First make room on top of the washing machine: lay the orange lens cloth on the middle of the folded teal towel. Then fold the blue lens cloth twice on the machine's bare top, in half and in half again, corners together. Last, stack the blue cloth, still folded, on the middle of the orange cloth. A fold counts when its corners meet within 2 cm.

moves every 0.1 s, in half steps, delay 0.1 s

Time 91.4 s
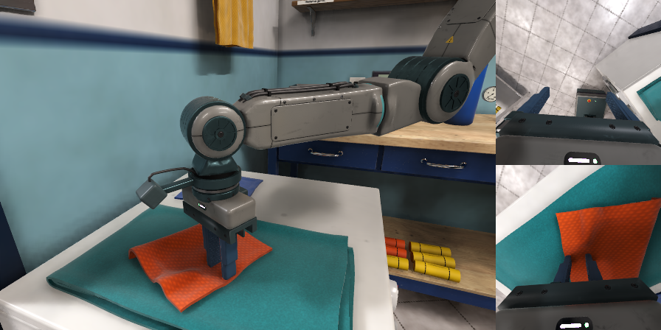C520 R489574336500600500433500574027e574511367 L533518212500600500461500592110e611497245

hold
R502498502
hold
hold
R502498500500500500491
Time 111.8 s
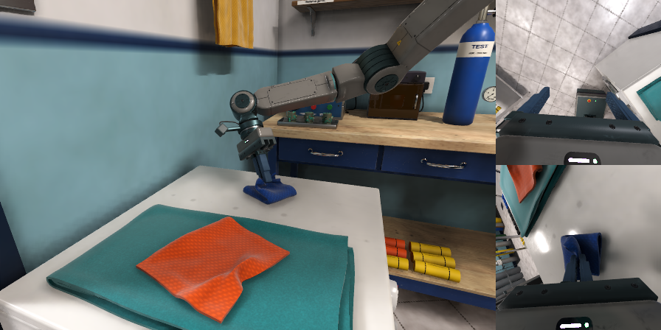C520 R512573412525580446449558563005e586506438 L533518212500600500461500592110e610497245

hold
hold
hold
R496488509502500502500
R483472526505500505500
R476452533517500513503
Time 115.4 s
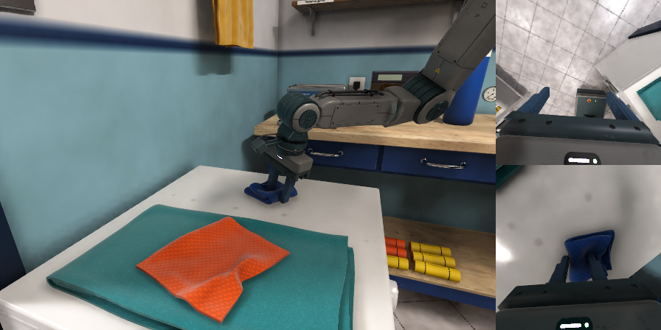C520 R518578404485597520440475576034e610523427 L533518212500600500461500592110e610497245

R502500500500500500490
R502500500500500500490
R502500500500500500490
hold
R504500499498500498491
R504500499498500498491
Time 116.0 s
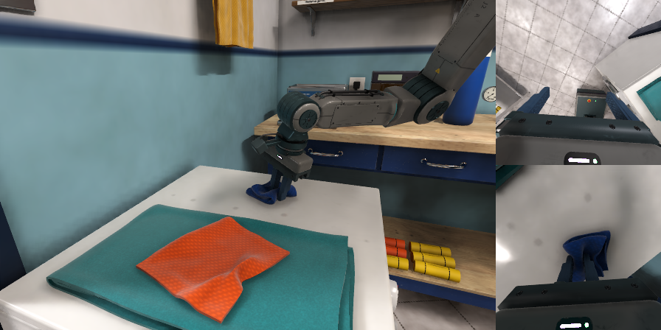C520 R518578404484597520440475576019e610523426 L533518212500600500461500592110e610497245

R504500499500500498493
R502502500500500500493
R502502500500500500494
R504502499500500500494
R504502499500500500494
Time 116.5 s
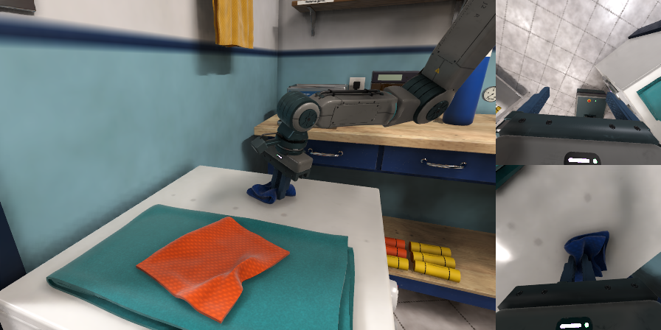C520 R518578404484597520440475576012e610523427 L533518212500600500461500592110e610497245

hold
hold
R504470499495500497500
R504438499493500493500
R502406500490500492500
R497394496488500492500
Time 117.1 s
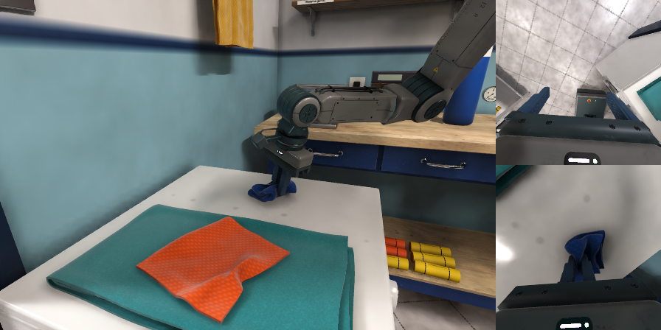C520 R518574404486597518440477577012e610522429 L533518212500600500461500592110e610497245

R485406476491498494500
R470428453495496497500
R455458425500494500500
R443478409503492504500
R438490402505492503500
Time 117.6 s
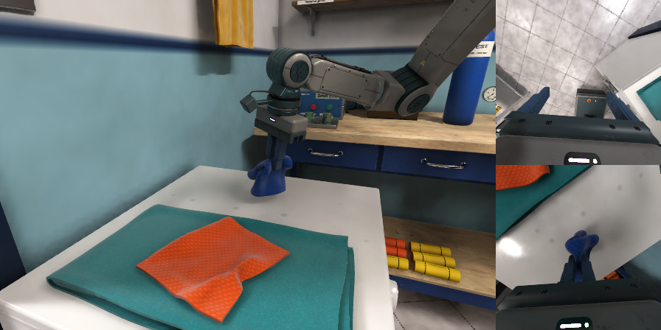C520 R513557398489599513438483576012e600519428 L533518213500600500461500592110e610497245

R436494403505490505500
R438494404505490505500
R438494404505490507500
R438494404505492507500
R438494402505490507500
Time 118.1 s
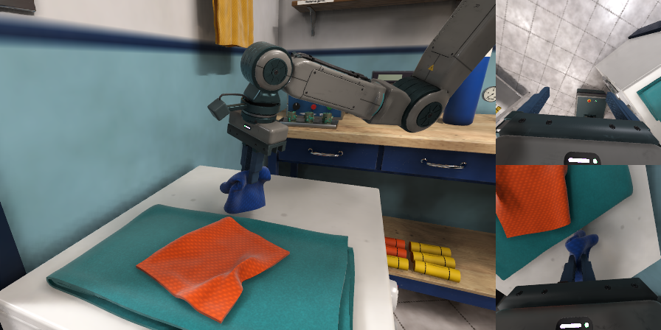C520 R499556377485598515434479572012e590523400 L533518212500600500461500592110e610497245

R438494402505490507500
R438494402507490507500
R440496404507490507500
R447502406505492505500
R476518421503494504500
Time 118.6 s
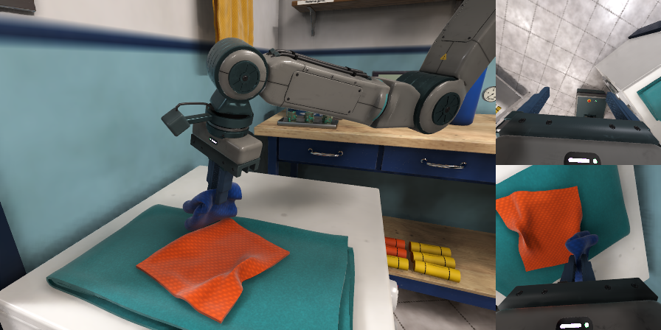C520 R483556354480596519430472566011e578515373 L533518212500600500461500592110e610497245

R508536439
R534550455
R543552461498498500500
R542546465495498497500
R539538470495498493500
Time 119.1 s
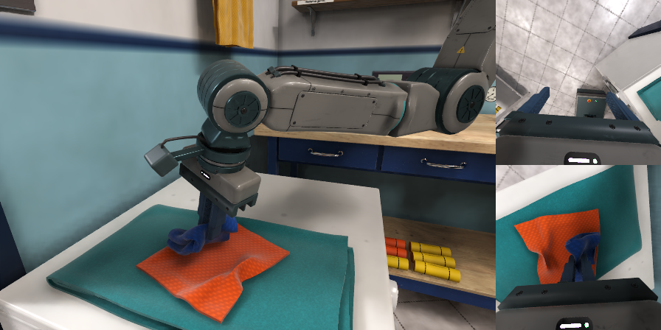C520 R485564342479596519429471564011e581516366 L533518212500600500461500592110e611497245

R525524481
R512510489
hold
hold
hold
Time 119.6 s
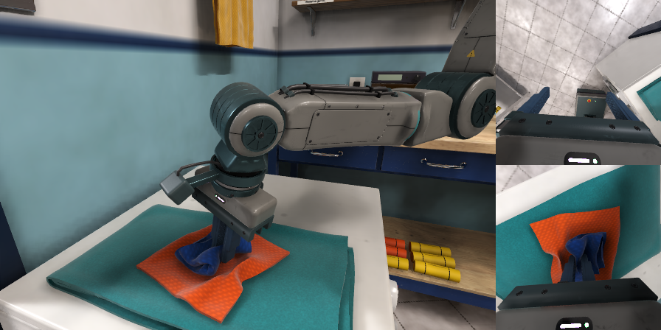C520 R489569338482597517428475564011e584517364 L533518212500600500461500592110e610497245

hold
hold
R502498502
R501498504
hold
hold
hold
R502498502500500500534
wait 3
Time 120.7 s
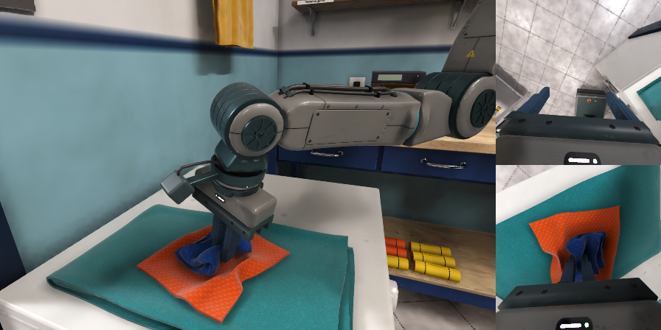C520 R489569338482597517428475565011e583517364 L533518212500600500461500592110e610497245

hold
hold
hold
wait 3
R502492500
R502468500
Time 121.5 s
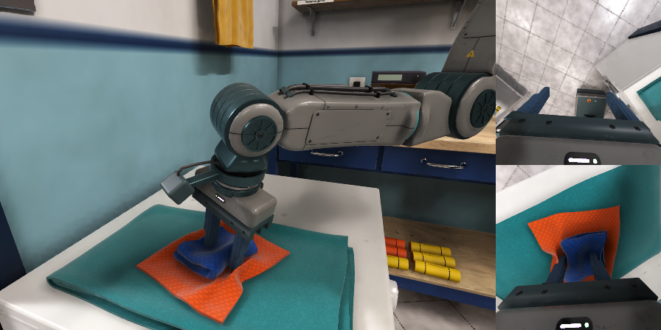C520 R489569338482597517428475564045e583517365 L533518212500600500461500592110e610497245

R502444500
R502434502
R502438502
R502458502
hold
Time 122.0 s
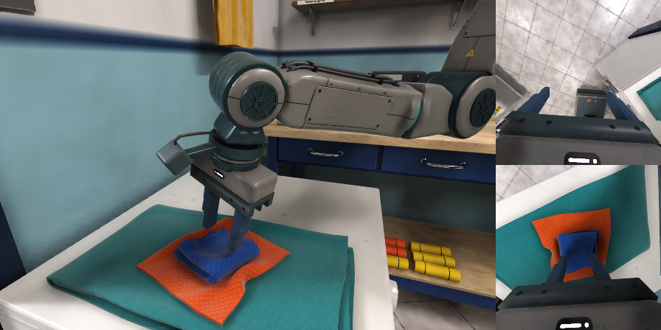C520 R490560338481597517428475564045e583517364 L533518212500600500461500592110e610497245

hold
hold
R497504515492500491491
R492512530485500485482
R487516545480500480500
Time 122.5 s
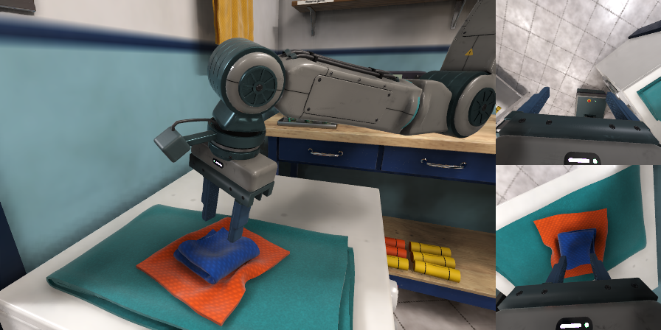C520 R489558339484598515427478565045e580516367 L533518212500600500461500592110e610497245

R485518548479500478485
R488514543482500479500
R492508532484500483500
R498504519
R500500508495500495500
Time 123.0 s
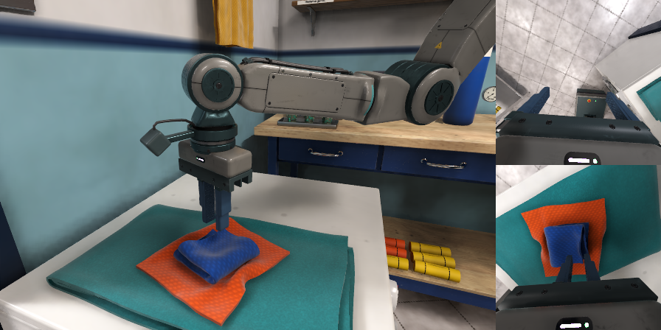C520 R486562347498600502425497566022e574513376 L533518212500600500461500592110e611497245

hold
hold
hold
R506502501500492500503
R508510500500484500500
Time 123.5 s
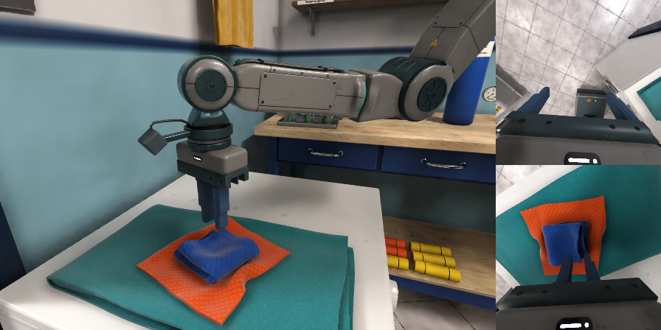C520 R486562348500600500425500567022e572512377 L533518212500600500461500592110e611497245

R512518500500480500500
R510522500500480500500
R508526500500486500500
R506528501
R504522501
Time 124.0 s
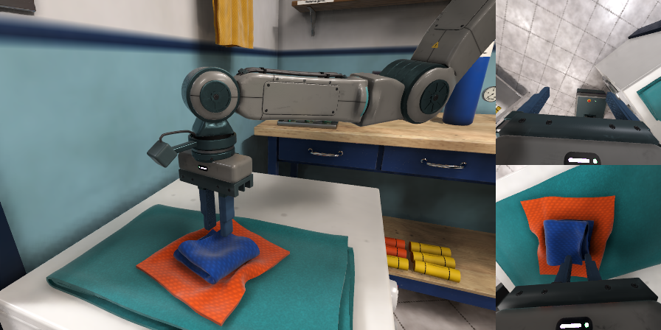C520 R487566349500600500418500557025e574513377 L533518212500600500461500592110e610497245

hold
hold
R502498500500500502490
R502496500500500502490
R502496500500500500490
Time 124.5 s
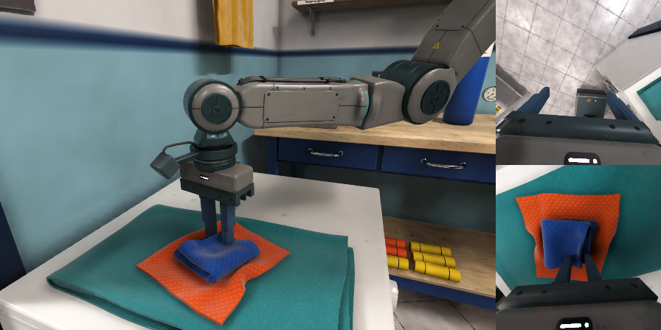C520 R487569349500600500417500556025e574513377 L533518212500600500461500592110e611497245

hold
R502498502500500500490
R502498502500500500493
R502498502500500500493
hold
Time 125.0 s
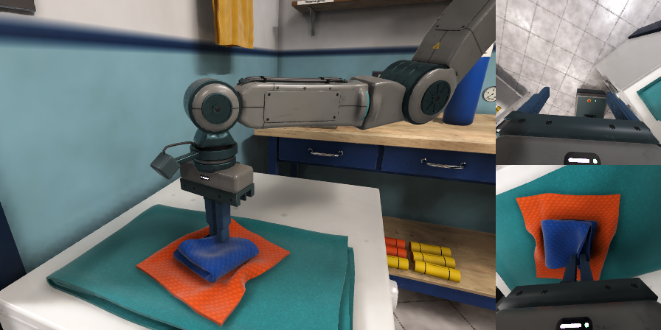C520 R487569349500600500417500556006e574513377 L533518212500600500461500592110e610497245

hold
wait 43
R502492500
R500488502
R491486504
R481490508
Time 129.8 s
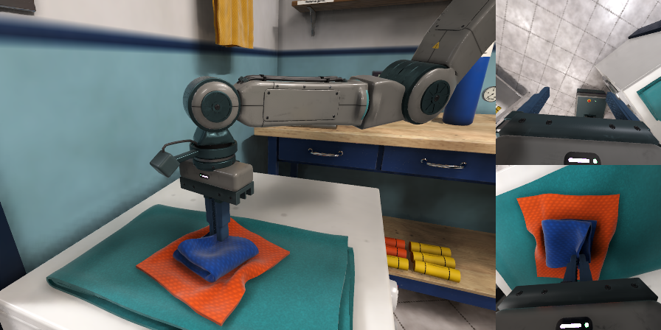C520 R487568349500600500417500556005e574513377 L533518212500600500461500592110e611497245

R483492507
hold
hold
hold
hold
R504498499
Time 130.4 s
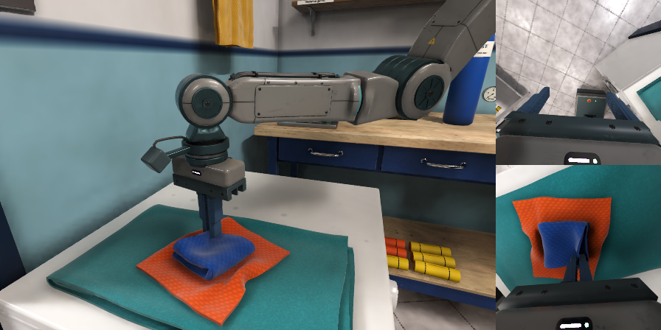C520 R485568350500600500417500556004e571511377 L533518212500600500461500592110e611497245

R506500499500500500510
hold
hold
hold
hold
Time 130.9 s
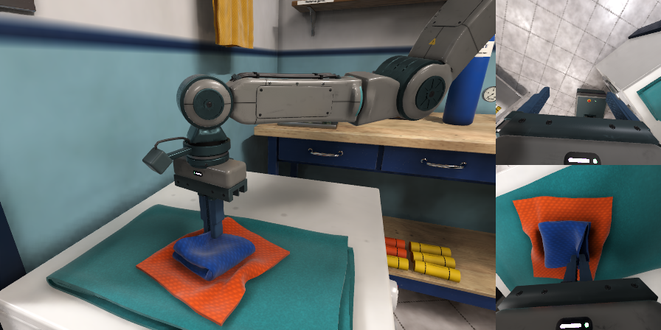C520 R485568350500600500417500556011e572511377 L533518212500600500461500592110e611497245

hold
R502492500
R502476500
R502460500
R502452502
R504456501
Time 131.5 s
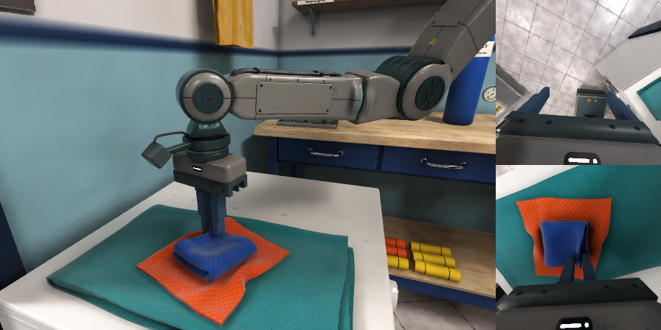C520 R485565349500600500417500556014e572511377 L533518212500600500461500592110e611497245

R502470502
hold
R502492500
hold
hold
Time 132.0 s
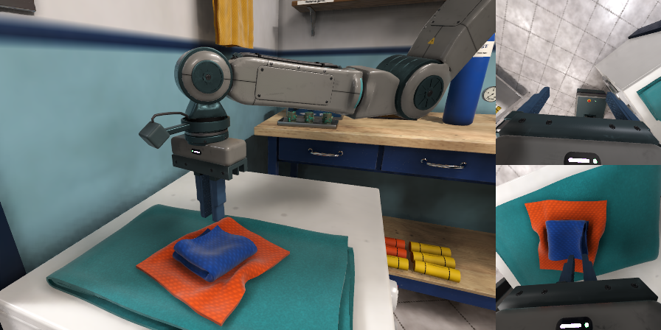C520 R485560350500600500417500556014e571511378 L533518212500600500461500592110e611497245

hold
R498506502494496491508
R493516504488492480517
R489524506482490473500
R489528504482490471500
R494536503486492480500
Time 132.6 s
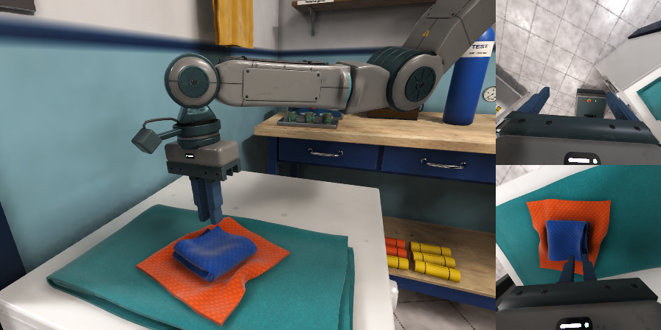C520 R484562350510599495416511553021e566506378 L533518212500600500461500592110e611497245

R500538502
R504528501
R504512501
hold
R504498501500500500490
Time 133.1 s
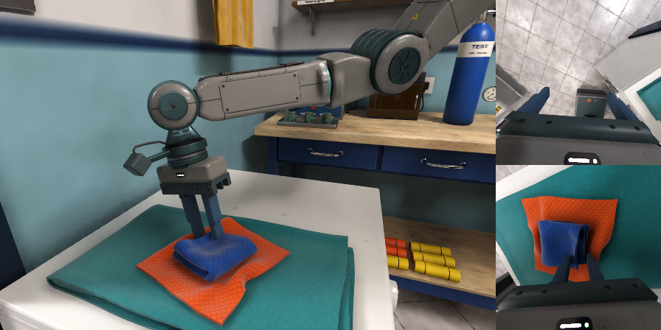C520 R483569350519598489415522549031e560500377 L533518212500600500461500592110e611498245

R502498500500500500490
R502496500500500500490
hold
R504496499500500500490
R504496501500500500490
